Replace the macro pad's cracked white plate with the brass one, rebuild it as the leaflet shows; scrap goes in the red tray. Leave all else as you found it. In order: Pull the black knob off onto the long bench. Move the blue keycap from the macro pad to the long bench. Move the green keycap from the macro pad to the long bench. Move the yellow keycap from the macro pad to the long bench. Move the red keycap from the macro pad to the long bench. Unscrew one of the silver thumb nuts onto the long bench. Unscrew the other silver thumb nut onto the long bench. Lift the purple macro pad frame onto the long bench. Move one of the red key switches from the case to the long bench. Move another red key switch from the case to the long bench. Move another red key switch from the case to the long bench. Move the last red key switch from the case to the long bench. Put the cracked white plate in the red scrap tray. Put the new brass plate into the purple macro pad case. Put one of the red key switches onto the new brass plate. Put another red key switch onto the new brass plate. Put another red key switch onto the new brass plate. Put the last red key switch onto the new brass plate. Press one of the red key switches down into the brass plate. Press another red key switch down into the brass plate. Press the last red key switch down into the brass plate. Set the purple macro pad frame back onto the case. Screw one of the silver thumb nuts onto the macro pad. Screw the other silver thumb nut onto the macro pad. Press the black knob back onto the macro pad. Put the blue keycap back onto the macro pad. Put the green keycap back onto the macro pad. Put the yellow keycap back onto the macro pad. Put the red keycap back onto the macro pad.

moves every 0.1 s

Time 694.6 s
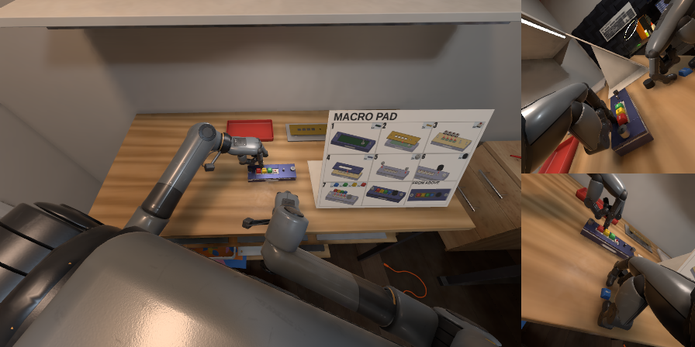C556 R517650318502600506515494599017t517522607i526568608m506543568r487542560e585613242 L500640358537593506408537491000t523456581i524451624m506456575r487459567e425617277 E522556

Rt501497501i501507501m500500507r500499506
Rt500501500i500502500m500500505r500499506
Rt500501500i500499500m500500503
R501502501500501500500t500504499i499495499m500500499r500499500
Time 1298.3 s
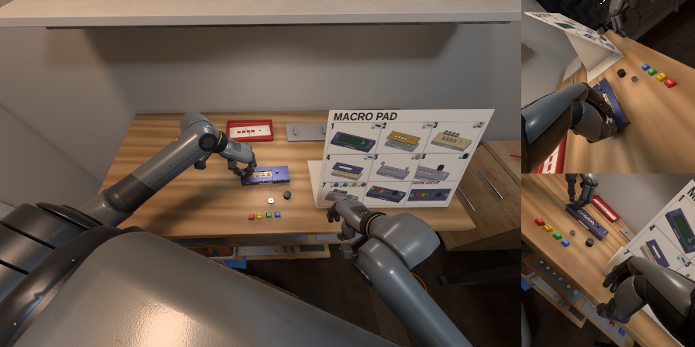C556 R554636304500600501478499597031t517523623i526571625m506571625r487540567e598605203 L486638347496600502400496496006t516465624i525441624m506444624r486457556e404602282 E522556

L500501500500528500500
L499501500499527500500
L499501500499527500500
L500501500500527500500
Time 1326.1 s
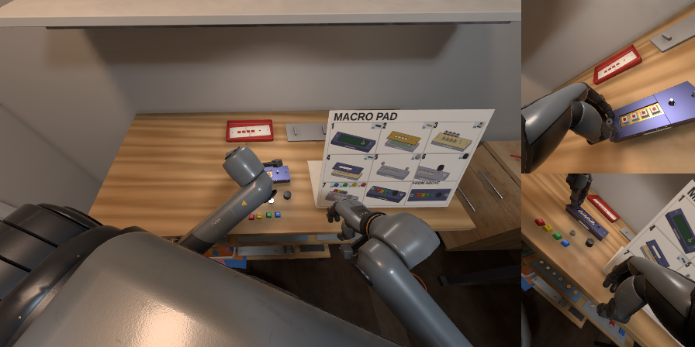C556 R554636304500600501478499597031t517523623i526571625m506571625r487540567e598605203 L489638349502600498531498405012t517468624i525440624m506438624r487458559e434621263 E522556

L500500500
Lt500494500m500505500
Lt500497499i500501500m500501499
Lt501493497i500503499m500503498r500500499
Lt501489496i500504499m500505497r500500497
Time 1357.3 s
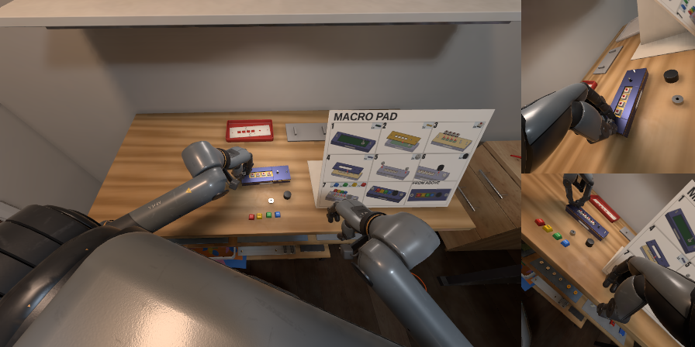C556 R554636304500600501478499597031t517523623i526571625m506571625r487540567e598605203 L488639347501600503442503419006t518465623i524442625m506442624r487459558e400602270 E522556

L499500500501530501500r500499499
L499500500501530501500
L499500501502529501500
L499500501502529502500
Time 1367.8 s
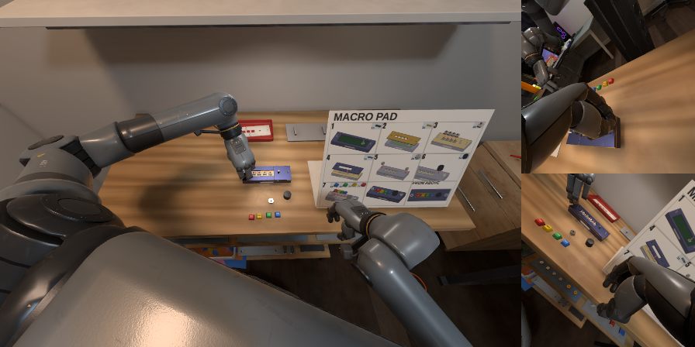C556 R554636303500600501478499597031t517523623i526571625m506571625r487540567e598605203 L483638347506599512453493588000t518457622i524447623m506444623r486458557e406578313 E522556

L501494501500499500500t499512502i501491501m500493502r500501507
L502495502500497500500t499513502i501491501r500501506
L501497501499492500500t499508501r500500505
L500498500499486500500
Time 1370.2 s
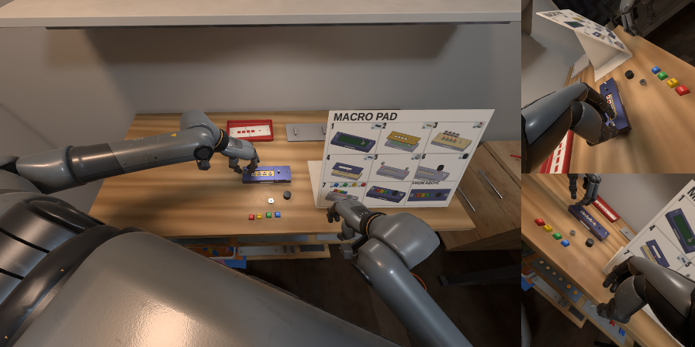C556 R554636303500600501478499597031t517523623i526571625m506571625r487540567e598605203 L488635348497600504402497481016t517470624i525437625m506437625r487460567e390572296 E522556

L501500501499483500500
L502500501499484500500
L501500501499484500500
L501500501499484500500
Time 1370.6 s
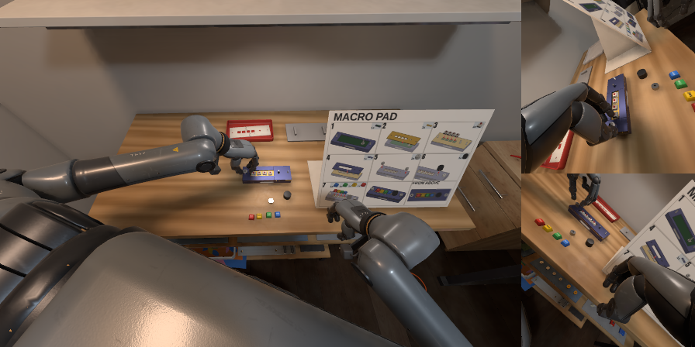C556 R554636304500600501478499597031t517523623i526571625m506571625r487540567e598605203 L489635348496600501409497458016t517470624i525437625m506437625r487460567e390578292 E522556

L500501500499486500500
L500500500500489500500
L501500500500492500500
L501500500500494500500
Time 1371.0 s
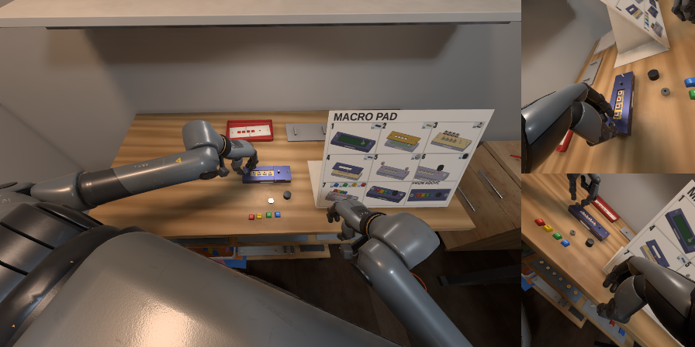C556 R554636304500600501478499597031t517523623i526571625m506571625r487540567e598605203 L489635349496600499420496440016t517470624i525437625m506437625r487460567e391583289 E522556

hold
hold
hold
L500500500500497500500
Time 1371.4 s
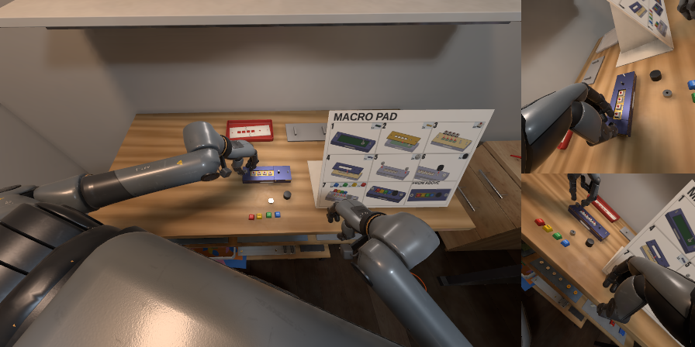C556 R554636304500600501478499597031t517523623i526571625m506571625r487540567e598605203 L489635349496600499422496438016t517470624i525437625m506437625r487460567e392584289 E522556

L500500500500494500500
L499501500500491500500
L498502501500488500500
L499502501500487500500
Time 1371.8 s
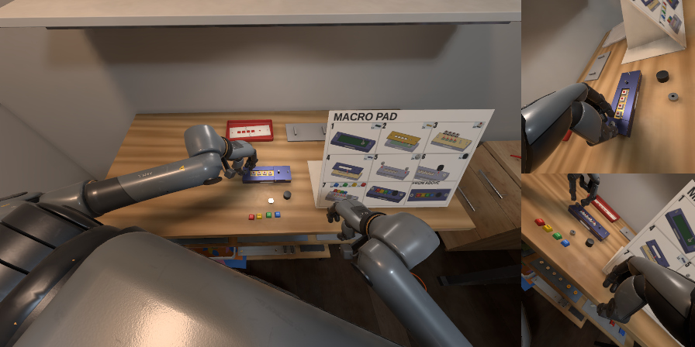C556 R554636304500600501478499597031t517523623i526571625m506571625r487540567e598605203 L489636349497600498429496430016t517470624i525437625m506437625r487460567e393588286 E522556

L499502501500488501500
L500503501500492501500
L500505501500496500500
L500506501
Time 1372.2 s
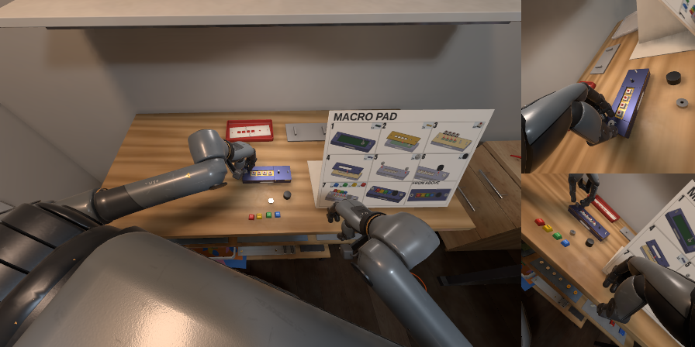C556 R554636304500600501478499597031t517523623i526571625m506571625r487540567e598605203 L489637350496600498440496420016t517470624i525437625m506437625r487460567e395592285 E522556

L500506500
L501504500
L500503500
L500501500
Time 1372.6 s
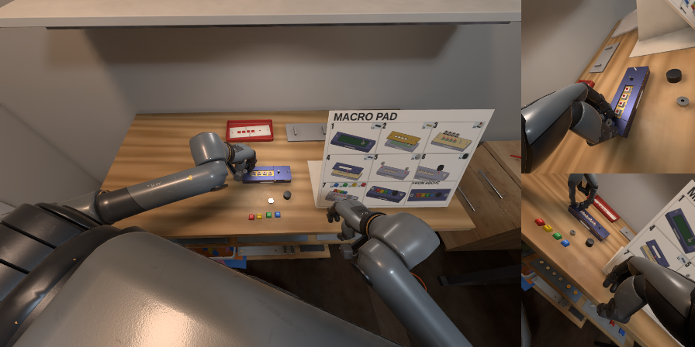C556 R554636304500600501478499597031t517523623i526571625m506571625r487540567e598605203 L489639350497600498440496420016t517470624i525437625m506437625r487460567e396592284 E522556

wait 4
L500500500t500495500i500505500m500505500
hold
Lt500495500i500505500m500506500
Lt501500500i499505500m500501500
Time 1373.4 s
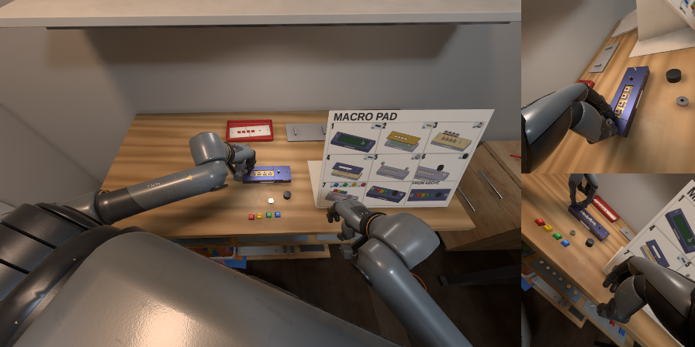C556 R554636304500600501478499597031t517523623i526571625m506571625r487540567e598605203 L489639350497600498440496420009t517467624i525441625m506441626r487460567e396592284 E522556

Li499505500
Lt500497499i500501499m500503499
Lt500491498i500503498m500505498r500500499
Lt501487496i500504497m500507497r500500497
Lt501489498i500504499m500505498
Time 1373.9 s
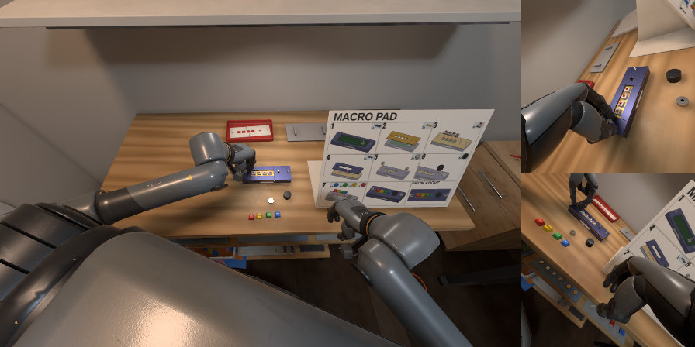C556 R554636304500600501478499597031t517523623i526571625m506571625r487540567e598605203 L489639350497600498440496420007t517466624i524443624m506442625r487460565e396592284 E522556

Lt501490497r500500497
Lr500500497
L500500500500502500500t501489496i500505498m500506497
L500500501500507500500t501489497r500500497
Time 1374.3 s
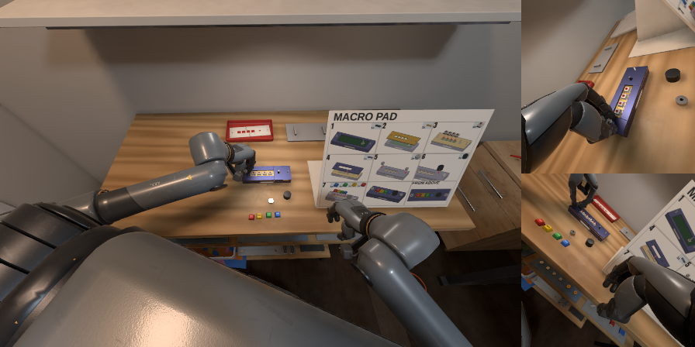C556 R554636304500600501478499597031t517523623i526571625m506571625r487540567e598605203 L489639350496600498438496422007t517466623i524443625m506442625r487460561e395592285 E522556

L500500501500510500500r500500497
L500499500500512500500
L500499500500512500500t500487496m500506497r500499497
L499500501500512500500t500489497m500506498
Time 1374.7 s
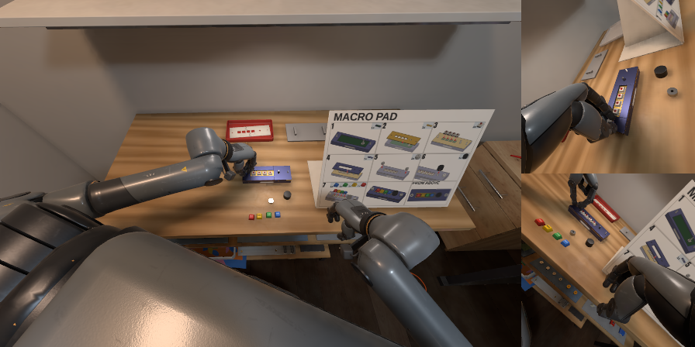C556 R554636304500600501478499597031t517523623i526571625m506571625r487540567e598605203 L489639349496600498425496433003t518464623i524445624m506443624r487459558e393587287 E522556

L499500501500511500500t500490497m500505498
L499499501500511500500i500503499r500499499
L500500501500512500500
L500500501500512500500
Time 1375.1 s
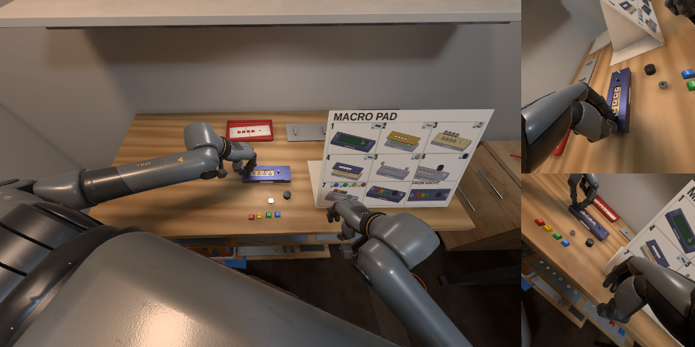C556 R554636304500600501478499597031t517523623i526571625m506571625r487540567e598605203 L488639349495600499415496447001t518462623i524446623m506445624r487458557e391582291 E522556

L500499500500512499500
L500499500500512499500t498492497i500503499m500505498r500499500
L500499500500512500500
L501499500500511500500
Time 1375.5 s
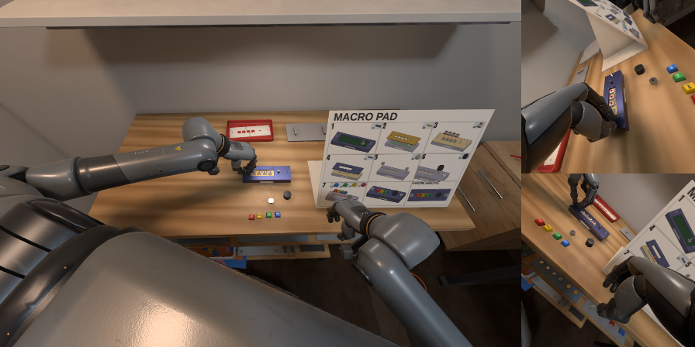C556 R554636304500600501478499597031t517523623i526571625m506571625r487540567e598605203 L488639349496600500408496461000t518462623i524446623m506445624r486457557e391576294 E522556

L501500500500511500500
L501500500500512500500t497495498i500501500m500503499
L500500500500512500500t498494498m500503499
L500500500500512500500t498492498i500501500
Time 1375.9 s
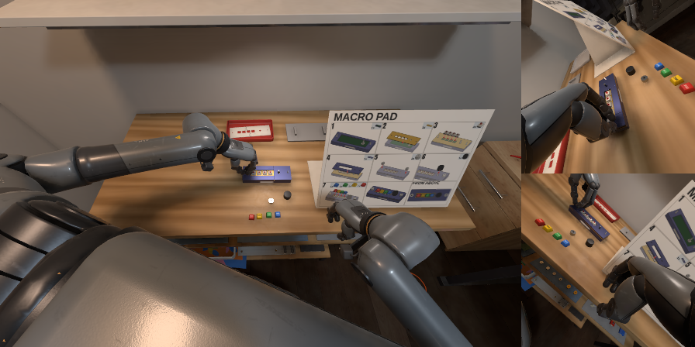C556 R554636304500600501478499597031t517523623i526571625m506571625r487540567e598605203 L488639349496600501402496479000t518462623i524446623m506445624r486457557e391573298 E522556

L500499500500509500500t498491497i500502499m500504498
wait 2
Lm500505498
L501500500
hold
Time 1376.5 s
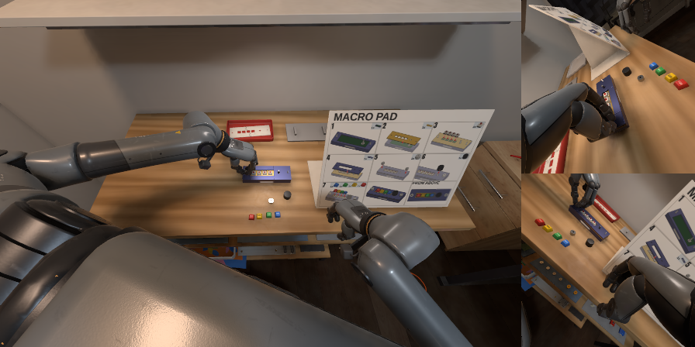C556 R554636304500600501478499597031t517523623i526571625m506571625r487540567e598605203 L488639349496600501401497485000t518462623i524447623m506445624r486457557e392572299 E522556

hold
Lt498494498m500503499
Lt499498499i500501500m500501499
Lt500501500i500499500m500499500
Lt500501500i500498500m500498500
Lt500502500i500497500m500498500
Lt500502500i500497500m500497500
Lt500504500i500496500m500496500
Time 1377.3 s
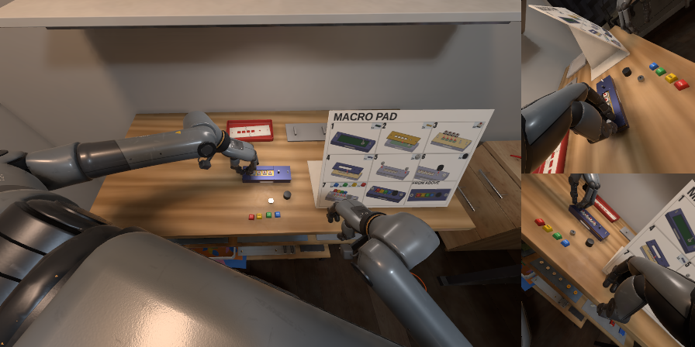C556 R554636304500600501478499597031t517523623i526571625m506571625r487540567e598605203 L488639349496600501401497485005t518465623i524444623m506443624r486457557e392572299 E522556

hold
hold
Lt499501500i500498501m500497500r500502504
Lt499501500i500497501m500498500r500501505
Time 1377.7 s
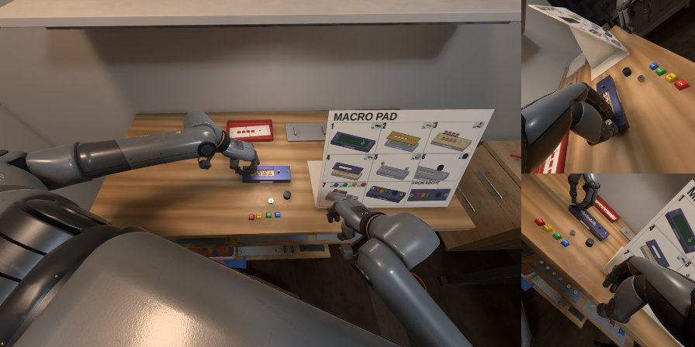C556 R554636304500600501478499597031t517523623i526571625m506571625r487540567e598605203 L488639349496600501401496485011t518468623i525441623m506439624r486457557e392572299 E522556

Li500497501r500501505
Lr500501505
Li500498500r500501505
Lr500501504
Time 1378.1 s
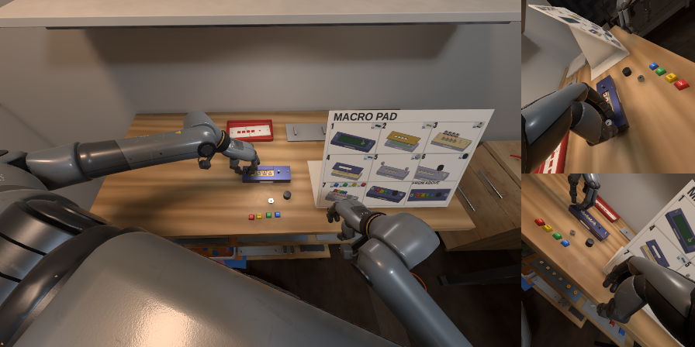C556 R554636304500600501478499597031t517523623i526571625m506571625r487540567e598605203 L488639349496600501401496485014t517469623i525438624m506438624r487459564e392572299 E522556

Li500499500
hold
hold
L500500500500494500500
L500500500500486500500
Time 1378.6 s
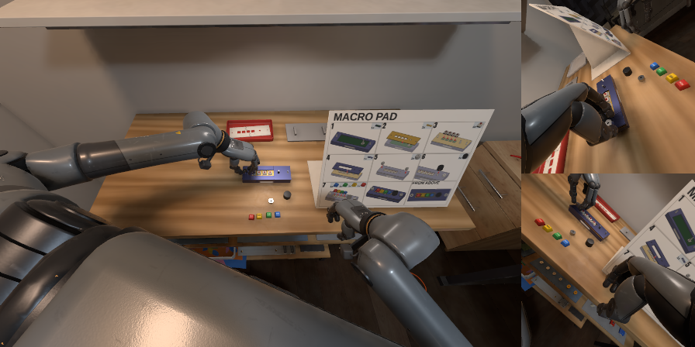C556 R554636303500600501478499597031t517523623i526571625m506571625r487540567e598605203 L488639349496600501402496482015t517469623i525437624m506438624r487460566e391572298 E522556

L500500500500478500500
L500500499500471500500
L501500499500468500500
L501500500500468500500
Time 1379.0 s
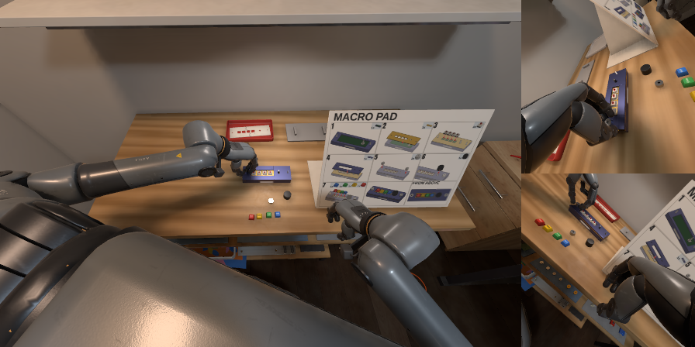C556 R554636304500600501478499597031t517523623i526571625m506571625r487540567e598605203 L489639349496600499416496446015t517469623i525437624m506437624r487460566e391580291 E522556

L501500501500468500500
L501500501501468500500
L500500501501474501500
L500501501500481501500
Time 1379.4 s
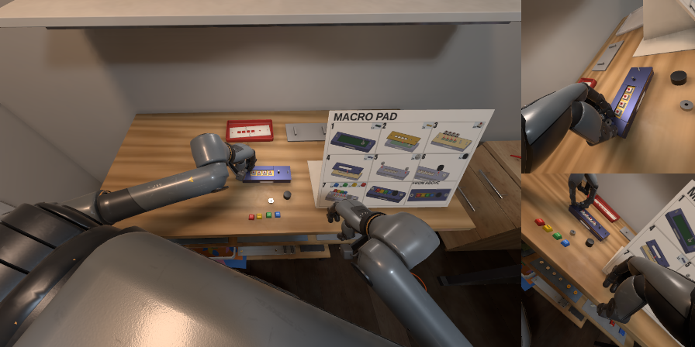C556 R554636304500600501478499597031t517523623i526571625m506571625r487540567e598605203 L489639350497600498447496415015t517469623i525437624m506437624r487460566e396594284 E522556

L500501501500490500500
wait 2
Lt499501500
hold
Lt500496500i500503500m500505500
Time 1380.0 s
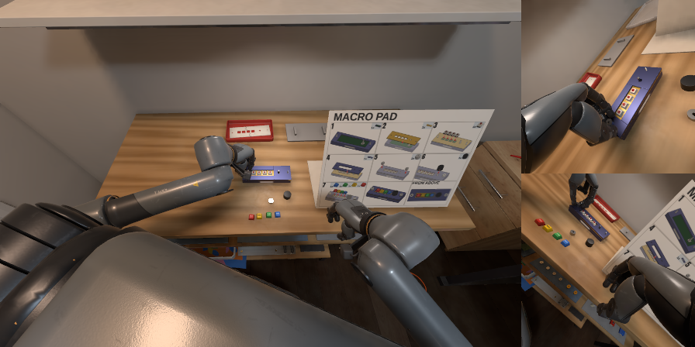C556 R554636304500600501478499597031t517523623i526571625m506571625r487540567e598605203 L489639351497600497455496411015t517469623i525437624m506437624r487460566e398596284 E522556

Lt500496500
Li500503500m500505500
Lt500501500i500503500m500501500
L500501500500502501500i500503501
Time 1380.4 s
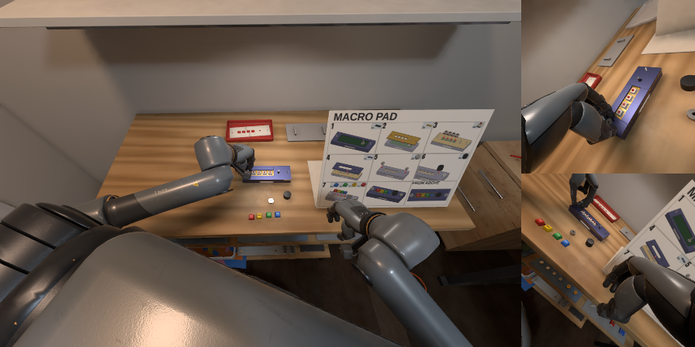C556 R554636304500600501478499597031t517523623i526571625m506571625r487540567e598605203 L489639351497600497455496411010t517468624i525441624m506441625r487460566e398596284 E522556

L500500500500506501500i500504500m500500499
L500500500500511500500t500499500i500499500m500502499
L499501500500515500500t500494499i500501499m500503499
L499500500500518500500t501491498i500502499m500505499r500500497
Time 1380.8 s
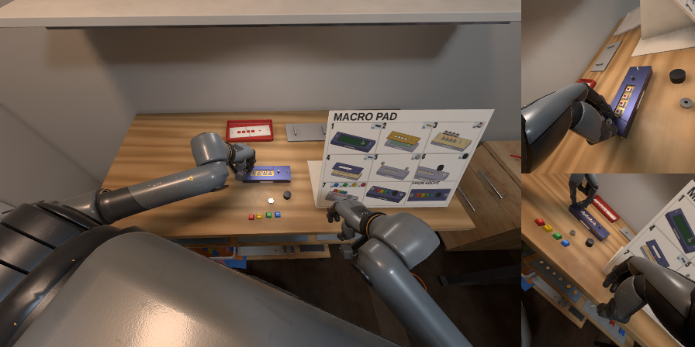C556 R554636304500600501478499597031t517523623i526571625m506571625r487540567e598605203 L489639351496600498440496420009t517467623i525441624m506442624r487460566e396592285 E522556

L499500500500519500500t500491497m500505498
L500500500500519499500t500492498i500504499r500500497
L500500500500519499500t499494498r500500497
L500500500500519500500t499495499i500503499m500503499r500500497
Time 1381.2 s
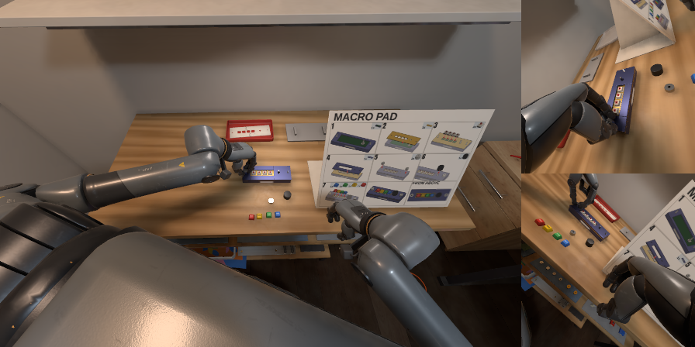C556 R554636304500600501478499597031t517523623i526571625m506571625r487540567e598605203 L489639350496600499420496441006t518466623i524442624m506443624r487459562e392583289 E522556

L500500500500519500500
L500500500499519500500r500500497
L500500500499519500500r500499498
L500500500500519500500
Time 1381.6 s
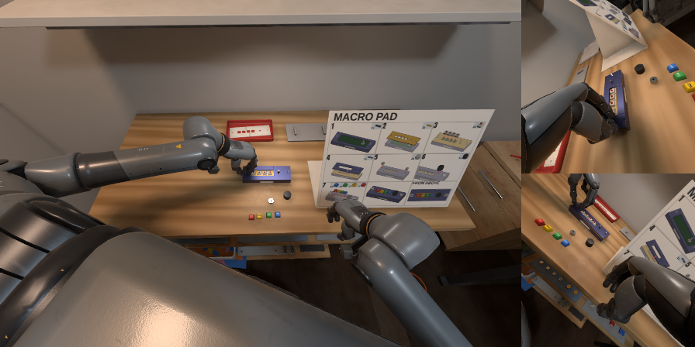C556 R554636304500600501478499597031t517523623i526571625m506571625r487540567e598605203 L488639350496600500406496466007t519466623i525442624m506443624r487459559e391574296 E522556

L499500500500520500500
L499500500500517500500t496494498r500499499
L500500501500511500500t496494498m500504499
L500500501500507500500t496493498i500504499m500504498r500499498
